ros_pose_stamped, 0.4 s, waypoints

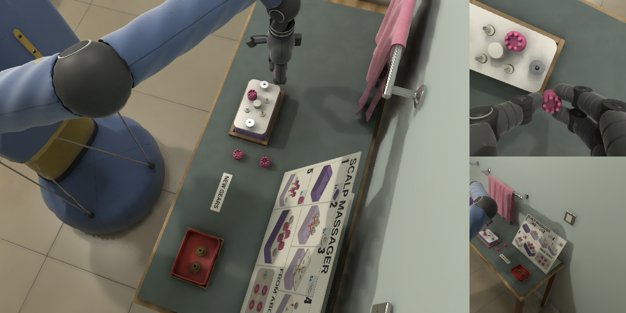R 684 363 113, 0 0 -100, -48 88 0, 11, tips 0 -16 175, 15 18 177, -15 16 177. Camera 942 -239 1114, -23 30 -93, 87 48 -5
pose: {position: {x: 0.6843, y: 0.3632, z: 0.1132}, orientation: {x: -0.250, y: 0.968, z: 0.000, w: 0.001}}
gripper: {position: 0.0111}
thumb: {thumb_x: 0.0000, thumb_y: -0.0164, thumb_z: 0.1751}
index: {index_x: 0.0152, index_y: 0.0182, index_z: 0.1775}
middle: {middle_x: -0.0152, middle_y: 0.0161, middle_z: 0.1769}

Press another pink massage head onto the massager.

pose: {position: {x: 0.6877, y: 0.3088, z: 0.1144}, orientation: {x: -0.244, y: 0.970, z: 0.000, w: 0.001}}
gripper: {position: 0.0000}
thumb: {thumb_x: 0.0000, thumb_y: 0.0030, thumb_z: 0.1657}
index: {index_x: 0.0152, index_y: -0.0003, index_z: 0.1698}
middle: {middle_x: -0.0152, middle_y: 0.0017, middle_z: 0.1711}
